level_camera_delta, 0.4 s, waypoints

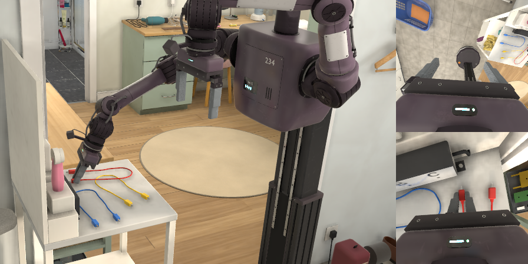R -357 950 1692, -39 91 -15, -34 0 94, 14. L 29 441 1163, 0 100 0, -61 0 79, 110. Base. Camera 968, 3 40 92, 100 -7 0

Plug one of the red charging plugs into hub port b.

R517465491500497500486 L500500500500500500500 B500500500
